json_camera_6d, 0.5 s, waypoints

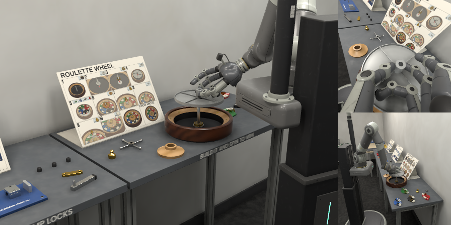R 132 -79 1759, -81 55 17, -13 -47 87, 19, tips 0 -9 174, 30 60 178, 0 33 179, -30 -25 119. Base. Camera 701, 0 -94 -35
{"arm": {"position": [0.132, -0.079, 1.759], "rotation": [-0.565, -0.687, -0.457, -0.135, -0.470, 0.872], "gripper": 0.019, "thumb": [0.000, -0.009, 0.174], "index": [0.030, 0.060, 0.178], "middle": [0.000, 0.033, 0.179], "ring": [-0.030, -0.025, 0.119]}, "base": [0.000, 0.000, 0.000]}

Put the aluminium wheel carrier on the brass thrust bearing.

{"arm": {"position": [0.132, -0.033, 1.775], "rotation": [-0.575, -0.699, -0.425, -0.075, -0.473, 0.878], "gripper": 0.006, "thumb": [0.000, 0.004, 0.168], "index": [0.030, 0.060, 0.178], "middle": [0.000, 0.014, 0.174], "ring": [-0.030, -0.025, 0.120]}, "base": [0.000, 0.000, 0.000]}
